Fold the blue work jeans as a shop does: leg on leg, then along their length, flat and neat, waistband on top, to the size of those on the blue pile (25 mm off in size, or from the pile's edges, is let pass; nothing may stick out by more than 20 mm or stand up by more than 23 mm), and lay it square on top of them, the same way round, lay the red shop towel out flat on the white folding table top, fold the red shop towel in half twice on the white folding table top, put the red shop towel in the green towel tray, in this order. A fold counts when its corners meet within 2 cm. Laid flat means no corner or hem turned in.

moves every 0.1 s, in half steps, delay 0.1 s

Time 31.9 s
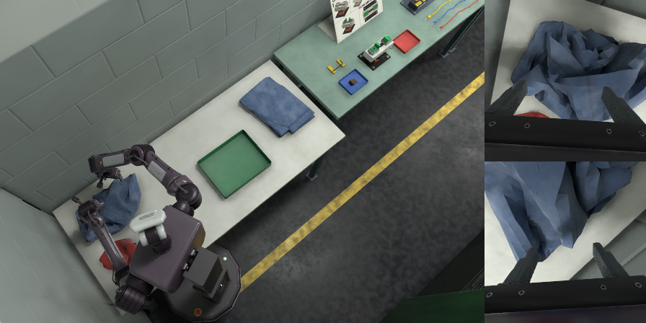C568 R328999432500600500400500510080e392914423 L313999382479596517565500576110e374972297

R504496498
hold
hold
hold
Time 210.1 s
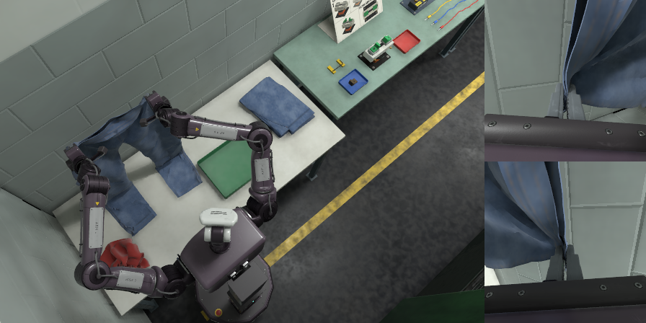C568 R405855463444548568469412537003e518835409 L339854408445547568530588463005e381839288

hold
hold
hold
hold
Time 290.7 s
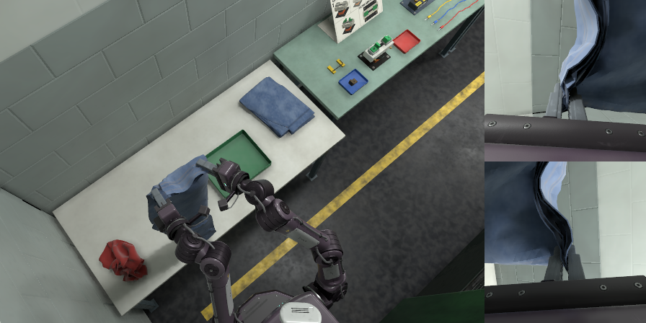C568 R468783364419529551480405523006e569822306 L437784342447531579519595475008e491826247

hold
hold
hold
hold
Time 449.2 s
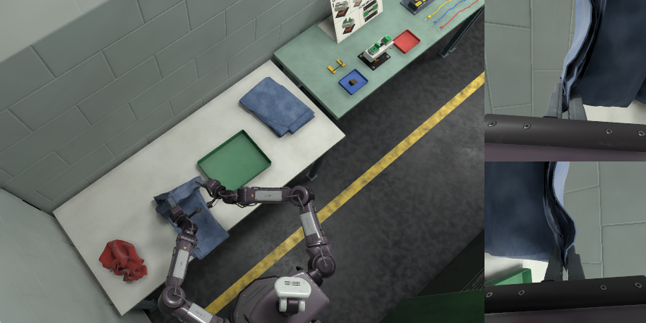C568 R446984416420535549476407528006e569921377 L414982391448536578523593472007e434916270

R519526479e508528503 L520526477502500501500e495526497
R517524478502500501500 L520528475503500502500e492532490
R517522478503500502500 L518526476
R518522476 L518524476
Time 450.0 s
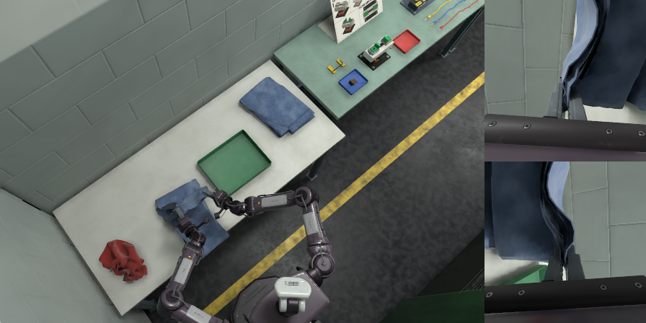C568 R454997407420533550477406526006e576932378 L423996381448533578521594474007e431924267

R520526475e498514499 L520524475503500502500e498528496
R520524477502500504500e504524498 L518524476e498528496
R518522476e509536497 L519526479
R520526475 L520526477502500501500e502526501
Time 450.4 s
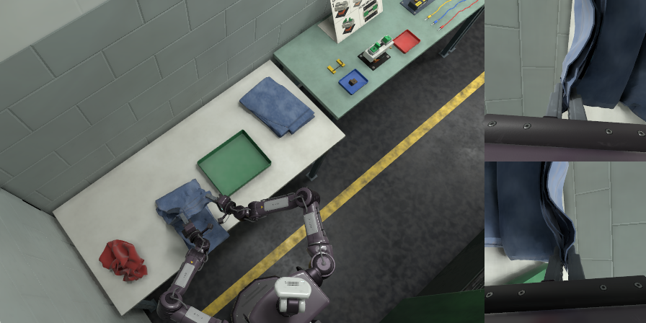C568 R458999401419531550479405524006e578937378 L427999376447532579521595475007e431929266

R518524474502500501500 L520524475503500502500e502528494
R518526474503500502500e502532494 L518524474e502528497
R518528474e510542492 L520526475e503528499
R520526475 L520528475503500502500e504530501
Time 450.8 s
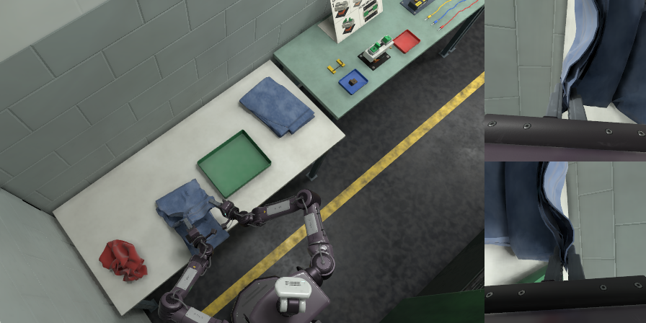C568 R462999397419530551480405523006e579940377 L431999372447531579520595476007e431933265

R521524476503500502500 L520528475e506532502
R523524477e506528492 L522528474e506532499
R523524477e512534489 L522528474e507532500
R523526477 L522530471502502504500e509534501
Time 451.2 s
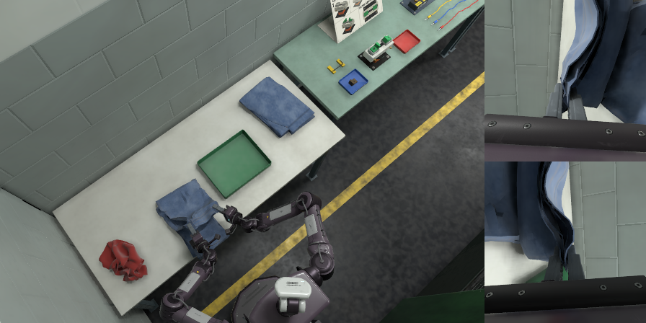C568 R467999391419529551480405522006e582948376 L436999366447530579519595477007e432941264

R521526476503500502500 L520528470e509534501
R520528475e503532488 L522530471e512536501
R521526476 L524530472e514540500
R522526474502502501500e506530487 L524528472503500502500e516540498
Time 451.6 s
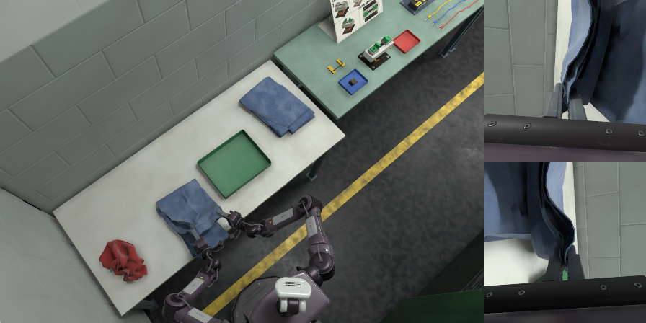C568 R471999386419528551481404521006e583954373 L441999360447529580518596477007e434949264

R522524471 L522526471e515540496
R521526473503500502500 L522526471e514542493
R520526475e505530486 L521528473503498502500e516542491
R521530473e512538482 L524530472e518544491
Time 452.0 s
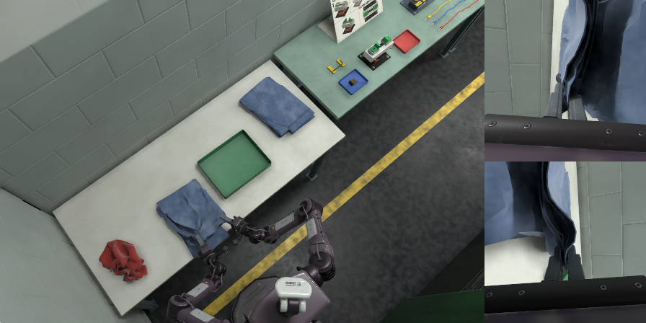C568 R475999381419527552481404520006e583959371 L445999355447528580517596478007e436955263

R521528476 L524526472e517542485
R521526476502500504500 L522526474503500502500e518542481
R520526475 L520528475e521542480
R518526474 L521528473e519540479
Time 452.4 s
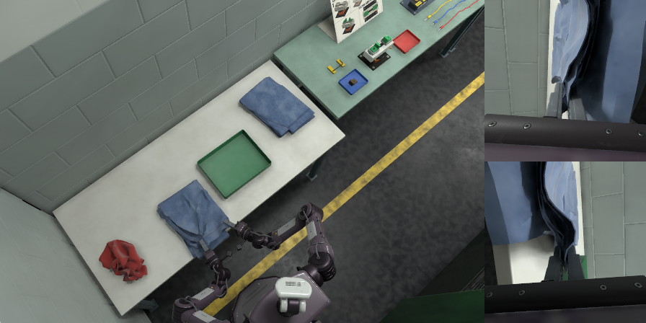C568 R480999376418525552482404520006e585965368 L449999349446526580516596479007e441965261

R516522472 L520524475e517536478
R511514481 L512514482
L506502492502500501500
hold
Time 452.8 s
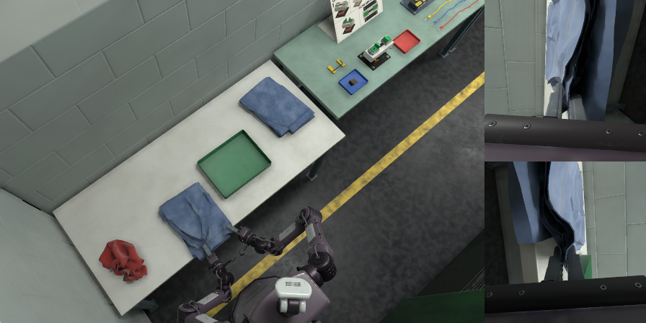C568 R483999371418525552483403519006e584969365 L453999345446526580516597480007e444972257

L501500498
hold
hold
R501498498502500501515 L502496497500500500515
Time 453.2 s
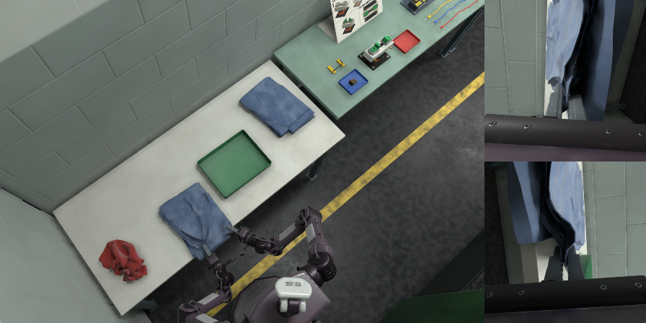C568 R483999371418525552483403520006e584969365 L453999345446525580516597480007e445973257

L501496498
R501498498500500500500 Le500504490
hold
R499496497
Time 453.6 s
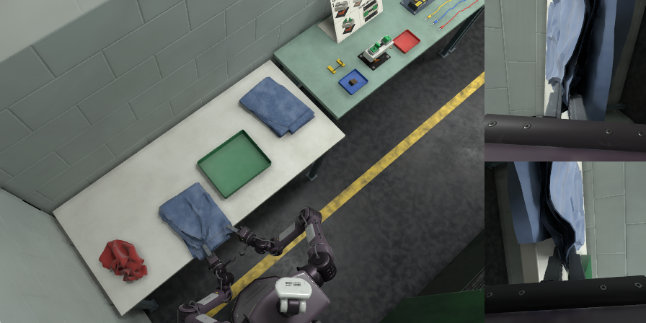C568 R483999371418525552483403519014e584970365 L453999345446526580516597480016e444973256

hold
hold
L500498500
R501498498 Le498504489
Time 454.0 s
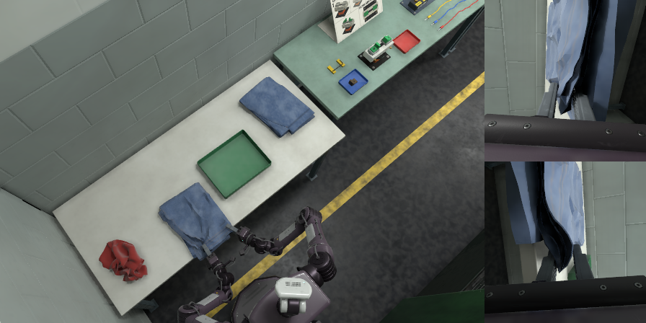C568 R483999371418525552483403519021e584969365 L453999345446526580516597480022e445973256

L498496499e500506483
R502496497 L501498496
R510498490e513508495 L508498488e503510485
R516500480e522516489 L515498481
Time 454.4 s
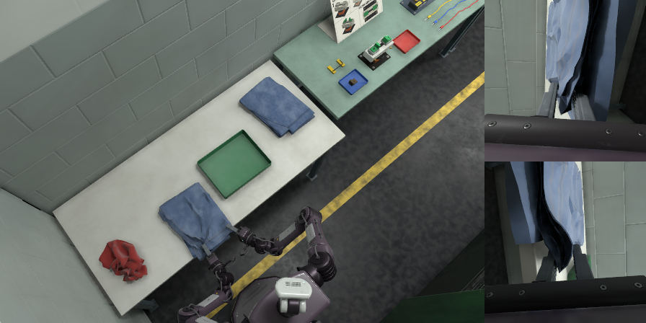C568 R483999371418525552483403519021e584969365 L453999344446526580516597480022e445974253

R520500477 L518500476e505514482
R521498476 L518500476
R521500476 L515500474e506512480
R521502476 L512500475
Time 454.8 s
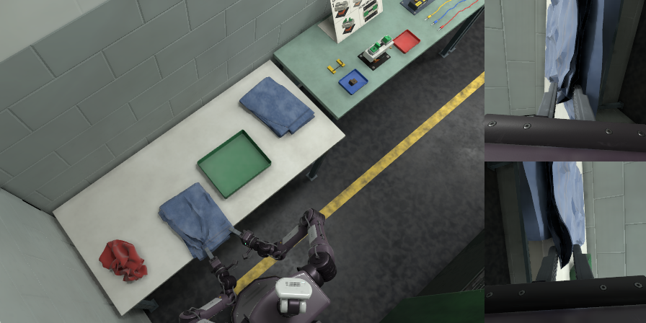C568 R488999366418525552483403519021e588972363 L456999340446526580516597480022e446977250

R520500475e517512490 L515502474e506512480
R520500475e525516485 L517502475
R518498476 L518502476e509514480
R518500476e516512487 L517500478
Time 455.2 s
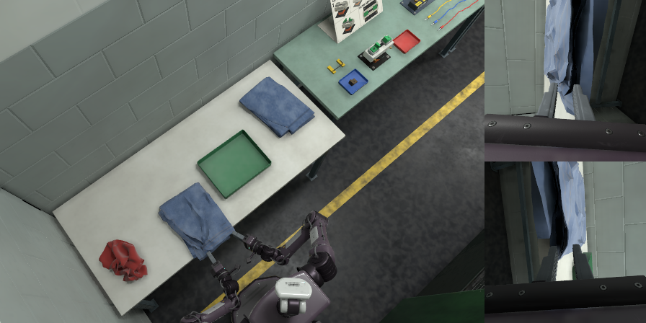C568 R492999361418525552483403519021e592974361 L460999334446526580516597480022e448980246

R512500486
L503498495
hold
hold
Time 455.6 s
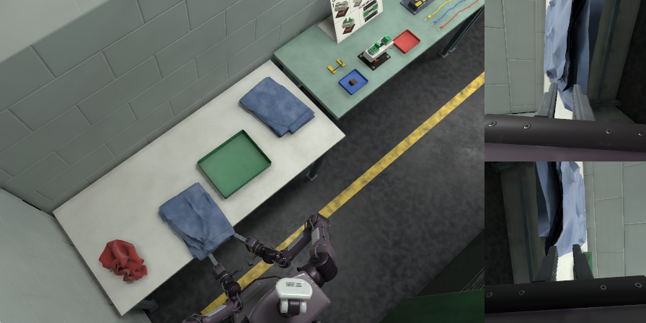C568 R494999358418525552483403519021e594976359 L461999332446526580516597480022e449981243

hold
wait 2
L499500497
hold
hold
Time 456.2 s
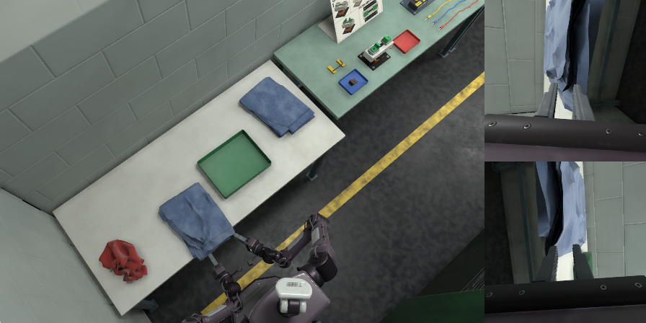C568 R494999358418525552483403519021e594976359 L461999332446525580516597480022e449981243

hold
R497502493503502502540 L501500498503502502540e502504489
R494506491507504504540e494524477 L499504497507506504540
R494506491507504504540 L501504496507506504540e506508487
R494506491508504503540e494526474 L502504497507506504540
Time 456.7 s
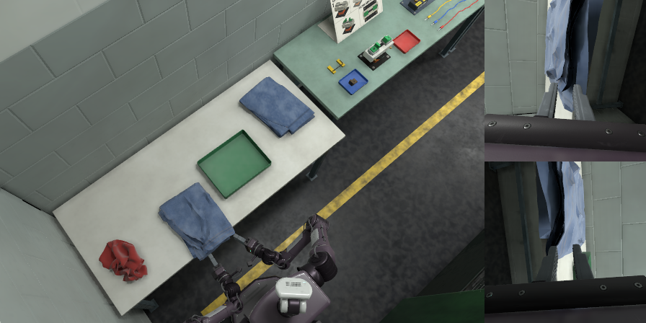C568 R493999357419521554485403517033e593980356 L461999332448522582513598482025e450983241

R491504492507506504500 L501504498507506504534e509510487
R491506492507506504500e490526469 L500506500507504504500
R491506492508504506500 L498508499507504504500e511510491
R494506491508504506500e491524470 L499506497508506506500
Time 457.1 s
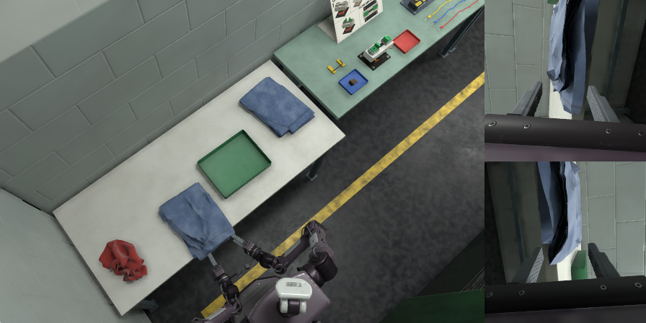C568 R491999356420517558489401513065e592984351 L461999332450517585510599486066e452984239

R494506491507504504500 L499506497508506506500e511510491
R494506491507504504500e491522467 L504506498507506504500
R493506493507504504500 L502506497507504504500e513510492
R495506494508504503500e490518469 L499506497507504504500
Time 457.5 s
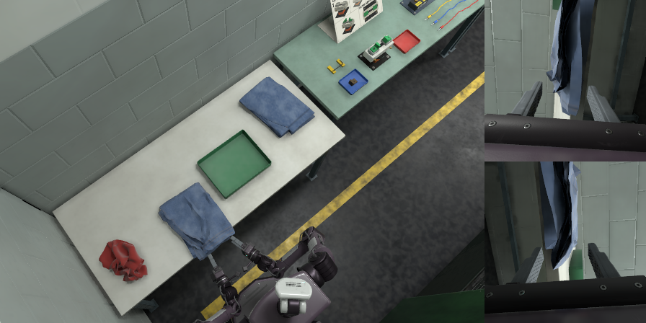C568 R489999354421509561493400507065e589990342 L461999332453509588505600492066e455987237

R496502495
R499500497502502501500
hold
hold
